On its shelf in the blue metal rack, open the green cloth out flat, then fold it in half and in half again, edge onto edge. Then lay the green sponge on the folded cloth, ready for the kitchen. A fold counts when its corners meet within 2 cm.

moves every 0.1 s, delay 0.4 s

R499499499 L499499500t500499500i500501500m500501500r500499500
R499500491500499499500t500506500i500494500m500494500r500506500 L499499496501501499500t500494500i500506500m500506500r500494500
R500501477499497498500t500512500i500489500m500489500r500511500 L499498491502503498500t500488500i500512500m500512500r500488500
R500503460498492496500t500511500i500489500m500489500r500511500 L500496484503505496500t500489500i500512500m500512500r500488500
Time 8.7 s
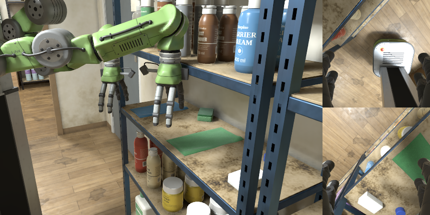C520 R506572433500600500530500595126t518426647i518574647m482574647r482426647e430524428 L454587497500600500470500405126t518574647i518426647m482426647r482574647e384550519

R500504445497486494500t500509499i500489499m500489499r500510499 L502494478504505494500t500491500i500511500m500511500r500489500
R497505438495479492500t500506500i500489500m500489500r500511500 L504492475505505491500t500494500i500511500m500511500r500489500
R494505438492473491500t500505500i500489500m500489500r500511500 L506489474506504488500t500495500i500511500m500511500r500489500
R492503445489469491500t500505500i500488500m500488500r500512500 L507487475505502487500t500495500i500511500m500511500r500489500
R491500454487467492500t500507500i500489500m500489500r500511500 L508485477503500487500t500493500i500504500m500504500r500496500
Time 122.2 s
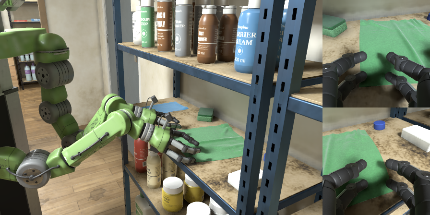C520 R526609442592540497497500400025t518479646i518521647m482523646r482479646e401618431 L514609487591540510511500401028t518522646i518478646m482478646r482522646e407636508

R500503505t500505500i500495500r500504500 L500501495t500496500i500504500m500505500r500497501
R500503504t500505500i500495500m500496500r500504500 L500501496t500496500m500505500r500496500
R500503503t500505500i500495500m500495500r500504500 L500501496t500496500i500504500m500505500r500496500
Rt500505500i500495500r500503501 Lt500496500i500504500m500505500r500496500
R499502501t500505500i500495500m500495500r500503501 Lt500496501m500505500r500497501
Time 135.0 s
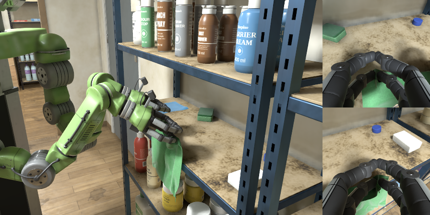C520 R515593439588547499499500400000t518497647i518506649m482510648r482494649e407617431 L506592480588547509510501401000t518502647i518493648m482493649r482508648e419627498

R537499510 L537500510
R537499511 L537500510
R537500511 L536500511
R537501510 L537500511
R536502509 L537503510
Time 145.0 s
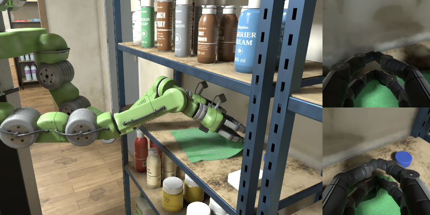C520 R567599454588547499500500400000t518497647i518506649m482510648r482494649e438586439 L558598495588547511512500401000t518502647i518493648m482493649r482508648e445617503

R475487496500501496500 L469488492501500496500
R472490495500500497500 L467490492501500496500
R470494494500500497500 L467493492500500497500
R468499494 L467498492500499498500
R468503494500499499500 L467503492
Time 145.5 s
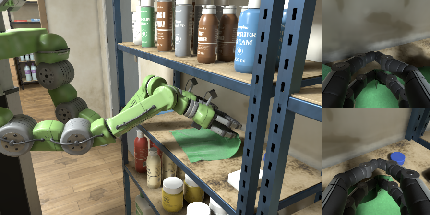C520 R559593453591541498497500400000t518497647i518506649m482510648r482494649e431596439 L547593492590542510511500401000t518502647i518493648m482493649r482508648e438621502

R469507493 L467508492500499500500
R471511492500499501500 L469511493500498501500
R475514493500499502500 L473513494
R479513495 L478512494500499502500
R485510497500499501500 L484510495
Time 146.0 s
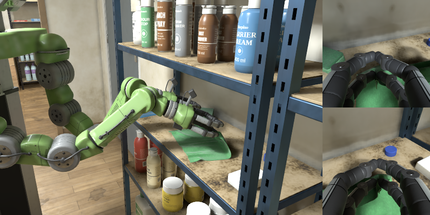C520 R542593450592538499498500400000t518497647i518506649m482510648r482494649e420610436 L529593488592538511512500401000t518502647i518493648m482493649r482508648e426628501

R490506498 L490506497
R495503498500500501500 L495503499
hold
hold
R499499500
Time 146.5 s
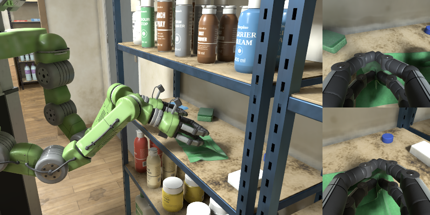C520 R533599447592540500500500400000t518497647i518506649m482510648r482494649e412617434 L519599485591540512513500401000t518502647i518493648m482493649r482508648e418631502

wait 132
R496502499498499500500 L496502498502501501500
R493506498495497500500 L493505497505503501500
R490509497492496500500 L489509496508505501500
R488511497491496499500 L487513495509506501500
R490512498 L489513495506504500500
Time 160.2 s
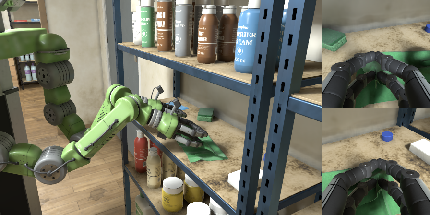C520 R532600447591541500500499400000t518497647i518506649m482510648r482494649e412617434 L519599485590541512513501401000t518502647i518493648m482493649r482508648e417632502

R492512499 L493511496501501500500
R495511499504502500500 L496511498496498500500
R498510499507503500500 L498510499493495499500
R499507499508503500500 L499508500492494499500
R499505499507503500500 L499505500493495499500
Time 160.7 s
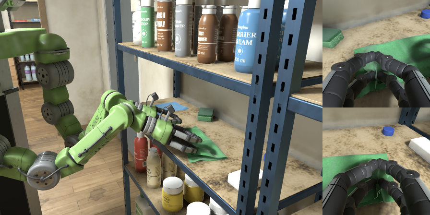C520 R527606446592540500505489401000t518497647i518506649m482510648r482494649e406622433 L514605483591541510506512401000t518502647i518493648m482493649r482508648e411635505

L499503500
L499503499499499500500
hold
L500502500
hold
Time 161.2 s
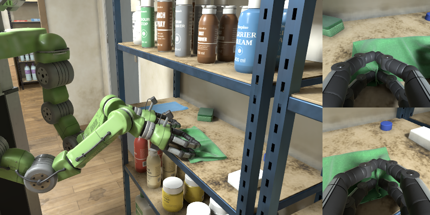C520 R527608446592540500500500400000t518497647i518506649m482510648r482494648e405624432 L513608483591540513514500401000t518502647i518493648m482493649r482508648e409636505

hold
R499504501
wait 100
R500504495t500528482i500458469m500459472r500541470 L499502505t500473482i500539472m500542470r500458471
R500503490t500514490i500474482m500474483r500525483 L498502510t500487490i500524484m500526482r500474483
R499503489t500491498i500502495m500500495r500498495 L498501511t500510498i500497496m500498495r500501495
R499503490t500479499i500519498m500516498r500481498 L499501509t500521500i500482499m500482498r500516498
Rt500480501i500520500m500519500r500479500 L499500506t500521501i500480501m500478500r500519500
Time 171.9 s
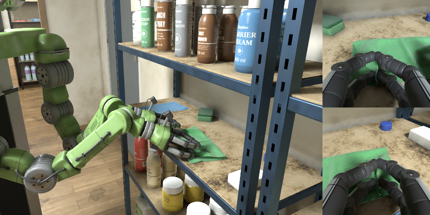C520 R527608446592540500500500400000t518497647i518506649m482510648r482494648e405624432 L513608483591540513514500401000t518502647i518493648m482493649r482508648e409636505

Rt500485501m500522502r500479501 Li500483502m500480501r500518500
Rm500511501r500484500 Lm500491500r500514500
Ri500503500m500507501r500488500 Lr500510500
Rr500492500 Lm500501500
Lr500503501
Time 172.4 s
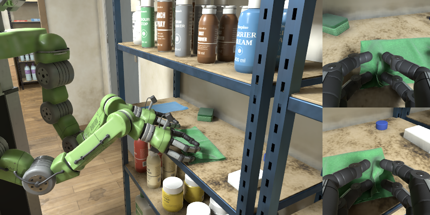C520 R527609441592540500500500400027t518478647i518521646m482521646r482480646e404624430 L513609488591540513514500401028t518523647i518479646m482478646r482522646e408637507

Rr500498501 Lr500500501
Rr500500501 Lr500498501
Rr500501501 Lr500497501
R500499500r500502501 L500498500r500496500
R500496500m500503501r500503501 L500494500r500496500
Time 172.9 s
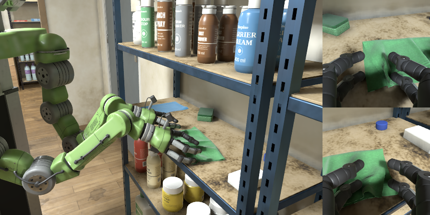C520 R527609441592540500500500400035t518474646i518526647m482527646r482468646e404624430 L513609488591540513514500401036t518526647i518474647m482474646r482532647e408637507

R500492501501500500500m500502501r500503501 L501490499r500496500
R499488503502500500500m500498500r500504500 L505488496498501500500r500497500
R499489507503500500500m500496500 L510489493497503499500
R501494511505499500500m500496499 L516494489495504499500
R501498512505499500500 L518497489494504499500
R501498509504499500500 L515499491495503500500
R500498505503500500500 L509499494497502500500
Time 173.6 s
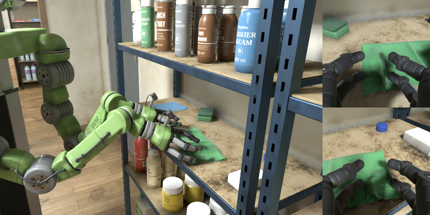C520 R527605442591540501500502400035t518474646i518526647m482529647r482472647e406622431 L515605486591541511513498401036t518526647i518474647m482474646r482527647e412635505

hold
hold
hold
R499502500 L497502501
R499505499501500500500 L496505502499500500500
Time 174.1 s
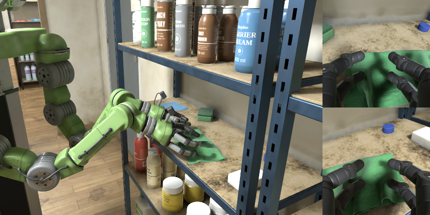C520 R528604447591541505501509400035t518474646i518526647m482526646r482473647e407621432 L522604482591541503508491401036t518526647i518474647m482474646r482526647e417633504

R499507499502500500500 L496507503
R499507498 L496508502499500499500
R499507499 L497507501
R499505499 L499505500
R499503498 L499502501
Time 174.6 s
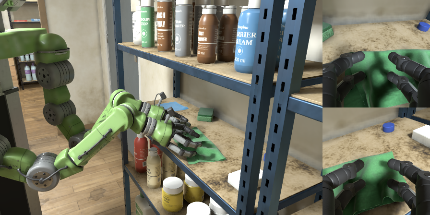C520 R528606447591541505501510401035t518474646i518526647m482526646r482473647e406622432 L521605482591541503508490401036t518526647i518474647m482474646r482526647e415634505

R499502496 L498501502
R499502493500501500500m500501501 L497500504m500499501
R500502490m500502501 L497500506
R500502490501502500500m500503501 L497500507
R500502490m500505501 L497500507
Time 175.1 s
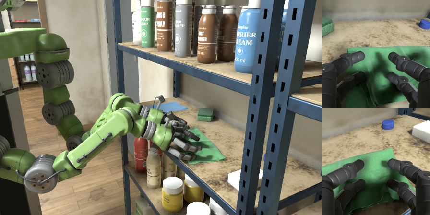C520 R528608446591540505501511401035t518474646i518526647m482524646r482473647e405623431 L521608483592540503508489401036t518526647i518474647m482475646r482526647e413636506

R500502490500502501500 L496500507m500497501
R500502489m500507502 L496500507m500496501
R500502491 L497500505
R499502493500501500500m500508502 L498500504m500495501
R499502496m500508502
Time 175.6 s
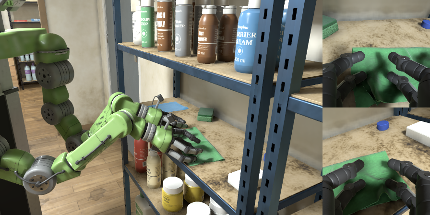C520 R528608442592540504499511401036t518474646i518526647m482522646r482473647e405623430 L519608486592540503508489401036t518526647i518474647m482476646r482526647e411636508

Rm500509502 Lm500494501
hold
Rm500509502 Lm500494501
Lm500493502
R500502499m500509501
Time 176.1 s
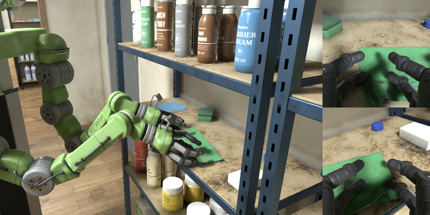C520 R528608438592540502497511401036t518474646i518526647m482523646r482473647e405624429 L518608489592540502507489401036t518526647i518474647m482476646r482526647e410637509

R500498499m500509501 L500496500m500493501
R499494499m500509501 L499492500
R498491500 L496489497m500499500
R495488500m500498500 L491488492m500504499
R492491501m500494499 L485491487
R490495501m500493499 L481495484
R491499501 L483498485
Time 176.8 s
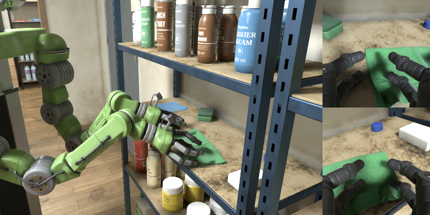C520 R528607438591540502497511401036t518474646i518526647m482533648r482473647e406623429 L518606488591540503508489401036t518526647i518474647m482469648r482526647e411636508

R494499501 L488500488m500501500
R497499500 L494500494
R498499500
hold
hold
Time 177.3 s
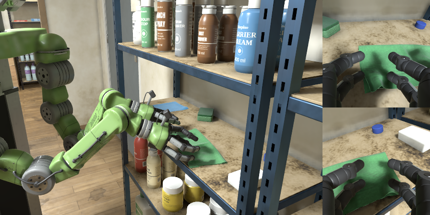C520 R524604439592540502497511401036t518474646i518526647m482527647r482473647e404623429 L511603482592540503508489401036t518526647i518474647m482473647r482526647e409635506

R499501498 L499501497
R499503497 L500502493
R500504495500501500500 L500504491
R500505495 L501505492
R499506497 L500506495
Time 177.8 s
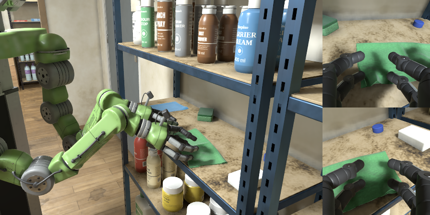C520 R524604439592540502497511401036t518474646i518526647m482526647r482473647e404623429 L510604480592540503508489401036t518526647i518474647m482474647r482526647e408635506

R498506499 L499506498
R499505500 L499505499
R499504500 L499504500
R500503499 L499502502
R501502497 L498501504
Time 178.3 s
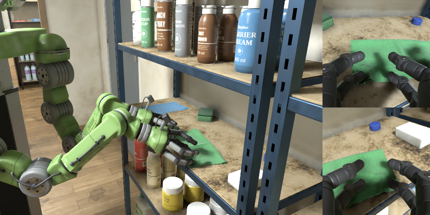C520 R524607437591540501496511401036t518474646i518526647m482526647r482473647e403625428 L510607477592540503508489401036t518526647i518474647m482474647r482526647e408636506

R501502496 L498501505
R502502495 L498500506
R502502495 L498500505
R501502496500501500500m500503501 L498500504
R500502497m500505501 L499500503m500497501
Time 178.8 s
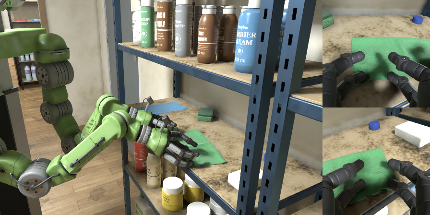C520 R524608436592540501496511401036t518474646i518526647m482524646r482473647e403625428 L510608478592540503508489401036t518526647i518474647m482475646r482526647e406637507

hold
Rm500507501
R500501499m500508502 Lm500496501
Rm500509502
R499500501 L500499499
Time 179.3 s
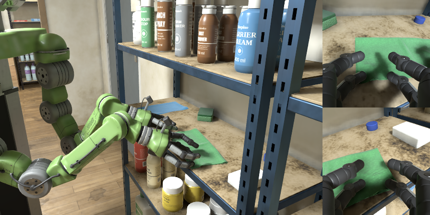C520 R525608434592540500496510401036t518474646i518526647m482523646r482473647e403625427 L510608480592540503508489401036t518526647i518474647m482476647r482526647e406637508

R499498503m500508502 L500497498
R499495502m500508501 L499494498m500496500
R499491499 L499490499m500497500
R497486494500501500500m500501500 L499485498m500500499
R494482487499502501500m500496499 L499482495501500500500m500502500
R489483474497504501500m500494499 L500484490503500500500
R486486462496506502500 L500487486504499500500e513493485
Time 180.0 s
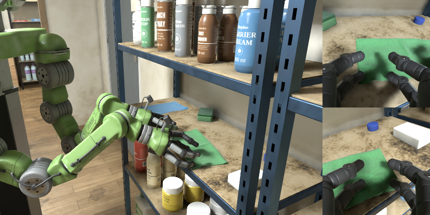C520 R525606435592540500496511401036t518474646i518526647m482531647r482473647e404624428 L510606480591540503508489401036t518526647i518474647m482472647r482526647e407636507

R484489454496507502500 L500491483505499501500m500501500e513494484
R482490452495507502500 L501492481505499501500
R481491451496508502500 L503494478505499500500
R480491452497509502500 L504496475503498500500
R477493453498511502500 L507498470502497500500
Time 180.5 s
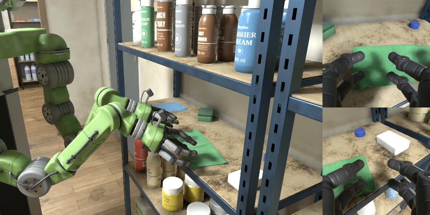C520 R519599419590542491487506401036t518474646i518526647m482527647r482473647e404622424 L510599474591541506509495401036t518526647i518474647m482473647r482526647e413632500

R475494453499512502500 L510500465501496500500
R475495453500512501500 L512502463500496500500
R475495454500511501500e495502488 L512503463500496500500
R473497455500511501500e494502488 L511504465500495499500
R472497456500511501500e493501488 L511504467499495499500
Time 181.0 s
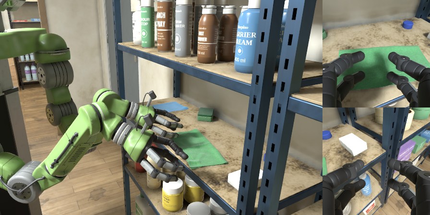C520 R508595393586545474470500404036t518474646i518526647m482526647r482473647e400622417 L514598460590541513514501401036t518526647i518474647m482474647r482526647e419627489

R473498457500510501500e493500488 L510505469499495500500
R475499461500509501500e494500489 L509506472500495500500
R481499471500507501500e496500492 L507505479500496500500
R487499482500505501500e499500494 L505503487e504493493
R493499492 L502500495
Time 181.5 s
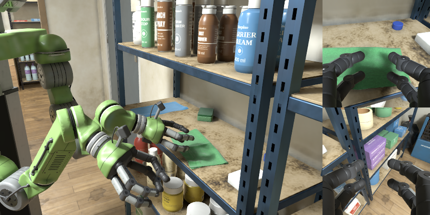C520 R494594368578546458453500412036t518474646i518526647m482526647r482473647e396622411 L520600441589541522523500403036t518526647i518474647m482474647r482526647e425620475

R498499499500501500500 L500499500
hold
hold
hold
hold
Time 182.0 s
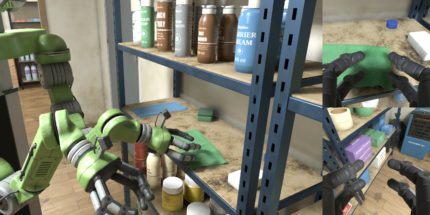C520 R488594358575547453446500416036t518474646i518526647m482526647r482473647e395623408 L523602434588541525527500404036t518526647i518474647m482474647r482526647e427616471

R500499502 L500500502
R500499503
hold
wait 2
Re497497501 L500504502e499498503
L500508502
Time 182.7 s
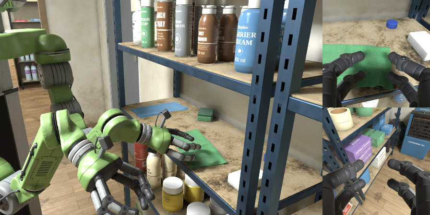C520 R488594359574547453446500416036t518474646i518526647m482526647r482473647e395623408 L523602434588541525527500404036t518526647i518474647m482474647r482526647e427616471

L501512501
L501513501
L501510501
L499507501
L499505501
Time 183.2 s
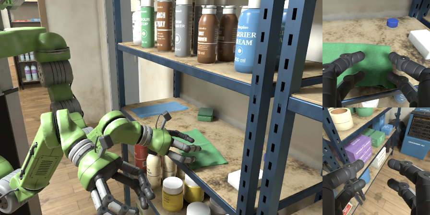C520 R488594359574547452446500416036t518474646i518526647m482526647r482473647e394622409 L523605435588541525527500404036t518526647i518474647m482474647r482526647e426616472

L499503501
hold
hold
L499503503t500497500i500503500m500503500r500496500
L498503505t500494500i500505500m500505500r500494500
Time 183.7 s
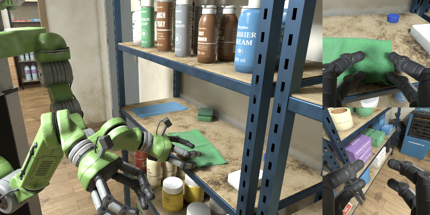C520 R488594359574547452446500416036t518474646i518526647m482526647r482473647e394622409 L524609435588540525527500404036t518526647i518474647m482474647r482526647e425618473

L498502506i500505500m500505500
L498502506t500495500i500505500m500505500r500494500
L499502505t500495500i500505500m500505500r500494500
L499502505t500495500i500505500m500504501r500494500
L499502505t500495500i500505500m500504501r500494500
L498502505t500495500i500505500m500504501r500494500
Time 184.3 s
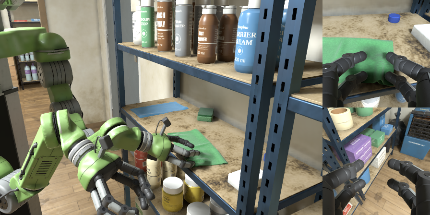C520 R488594359574547452446500416036t518474646i518526647m482526647r482473647e394622409 L523609436588540525527500404026t518521647i518478647m482479646r482522647e425619474

L499502505t500495500i500505500m500505500r500494500
L499501505t500495500i500505500m500505500r500494500
L499501504t500495500i500505500m500505500r500494500
Lt500495500i500506500m500505500r500494499
Lt500495500i500506500m500505500r500493499
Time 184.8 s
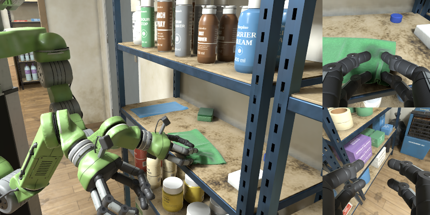C520 R488594359574547453446500416036t518474646i518526647m482526647r482473647e394622409 L523609438588540525527500404012t518513647i518485647m482487647r482514647e424620475

Lt500495500i500506500m500506500r500493499
L500501501t500494500i500506500m500507500r500492499
L500500501i500507499m500503499r500497498
L500497502t500494497i500509496m500510496r500489496
L500494502t500485492i500523488m500523488r500476488
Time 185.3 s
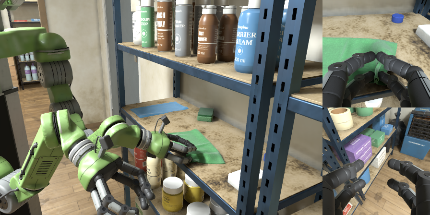C520 R488594359574547453446500416036t518474646i518526647m482526647r482473647e394622409 L522608439588540525527500404000t518506647i518492647m482491648r482510648e424620476

L500491501t500476485i500535477m500535478r500463478
L499490501t500470480i500542469m500543469r500456469
L499493501
hold
hold
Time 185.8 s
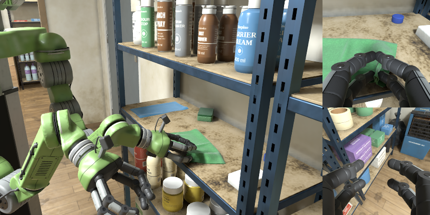C520 R488594359574547453446500416036t518474646i518526647m482526647r482473647e394622409 L523607439588541525527500404000t518504647i518493648m482492648r482509648e425619475

hold
L499499501
hold
hold
hold
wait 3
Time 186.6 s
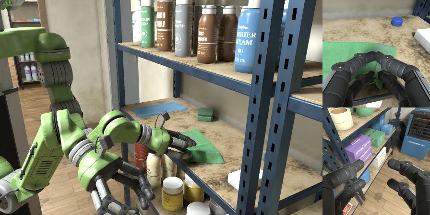C520 R488594359574547452446500416036t518474646i518526647m482526647r482473647e394622409 L523605439588541525527500404000t518503647i518494648m482492648r482509648e425618475

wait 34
L499497503495498499500
L499495505489496498500
L498492509481492496500
L498490512474488495500
L498489514470485495500
L497489515468484494500
L495491517467483494500
L494493519468483494500
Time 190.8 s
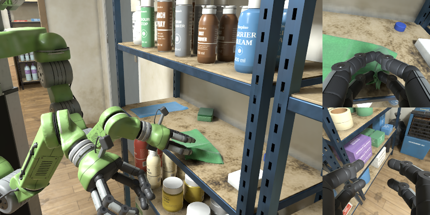C520 R488594359574547453446500416036t518474646i518526647m482526647r482473647e394622409 L522602442587542524537474411000t518503647i518494648m482492648r482509648e426619476

L494494521468483494500
L494496523468483494500
L493497524469482495500
L492499523469482495500
L492501523469481495500
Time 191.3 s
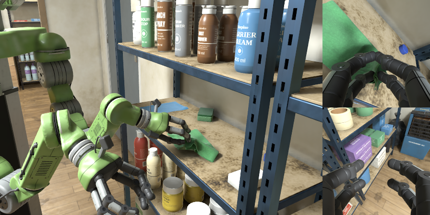C520 R488594359574547453446500416036t518474646i518526647m482526647r482473647e394622409 L520598451585547523552427456000t518503647i518494648m482492648r482508648e427620479

L493503524469481495500
L493504524469480495500
L492504523470480495500
L492506521470480495500
L493507519470480494500
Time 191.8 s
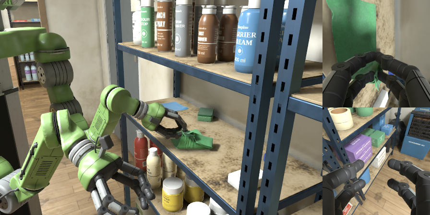C520 R488594359574547453446500416036t518474646i518526647m482526647r482473647e394622409 L516599463583552522548415521000t518503647i518494648m482492648r482508648e426623484

L495507517470479495500
L495508514470479495500
L496508511471479495500
L497508508471479495500
L499507505472479495500
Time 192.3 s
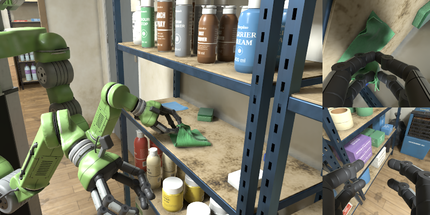C520 R488594359574547453446500416036t518474646i518526647m482526647r482473647e394622409 L513602474580556522521440577000t518503647i518494648m482492648r482508648e425627490

L500505503474480496500
L500503502480485497500
L499503501487490498500
L499501501494495499500
hold
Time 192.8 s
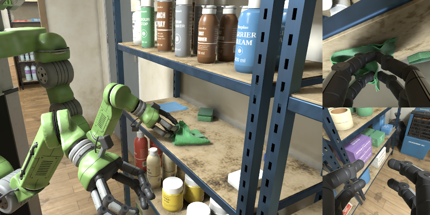C520 R488594359574547452446500416036t518474646i518526647m482526647r482473647e394622409 L512606478577560521483488598000t518503647i518494648m482492648r482508648e425629492

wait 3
L499499500
hold
L499499500
hold
hold
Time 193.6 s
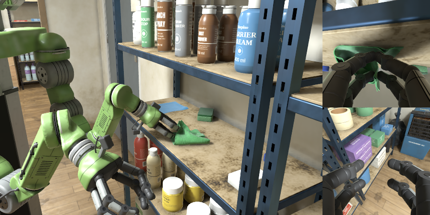C520 R488594359574547452446500416036t518474646i518526647m482526647r482473647e394622409 L512607478576562521474499596000t518503647i518494648m482492648r482508648e426629492

L499499500500498498500
L500499499499496496500
L500499499500493493500
L501500499500490491500
L501500499500489490500
L501500499501489489500
L501500499501489489500
L501499498501490489500
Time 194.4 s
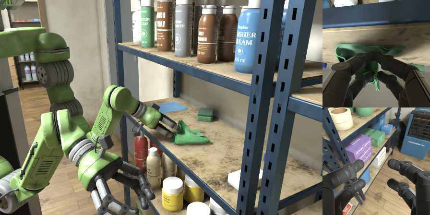C520 R488594359574547452446500416036t518474646i518526647m482526647r482473647e394622409 L512607477578556527466502594000t518503647i518494648m482492648r482508648e423631491

L502499499501490489500
L502499499501491490500
L501499500501493492500
L500499500501495495500
L499499501501497497500
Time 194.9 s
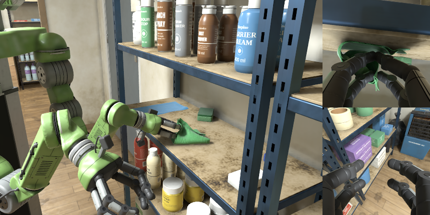C520 R488594359574547452446500416036t518474646i518526647m482526647r482473647e394622409 L513607477581540543449509586000t518503647i518494648m482492648r482508648e420633489

hold
hold
hold
hold
hold
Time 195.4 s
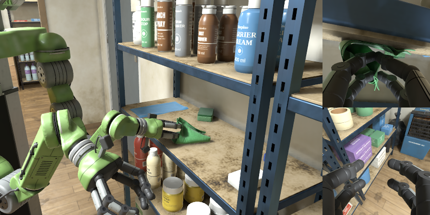C520 R488594359574547452446500416036t518474646i518526647m482526647r482473647e394622409 L514606477580530552442513581000t518503647i518494648m482492648r482508648e420633488

L500500501
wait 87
L499499501500502500500
L499499500500504499500
L500500499501506498500
L500500498501508498500
L499500498501508499500
